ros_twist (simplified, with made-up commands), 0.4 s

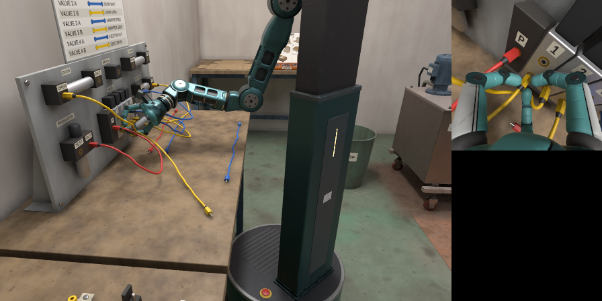R 327 509 912, 36 80 -48, 89 -45 -8, 19, tips 0 -19 136, 15 8 135, -16 9 136. Base. Camera -690 864 1290, 71 -56 -42, -62 -78 -2

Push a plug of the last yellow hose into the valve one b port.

twist: {linear: {x: -0.023, y: -0.018, z: -0.009}, angular: {x: 0.12, y: -0.14, z: -0.20}}
gripper: {position: 0.028}
thumb: {thumb_x: 0.000, thumb_y: 0.000, thumb_z: 0.000}
index: {index_x: 0.003, index_y: 0.002, index_z: 0.002}
middle: {middle_x: 0.000, middle_y: 0.000, middle_z: 0.000}
cmd_vel: {linear: {x: 0.000, y: 0.000}, angular: {z: 0.000}}
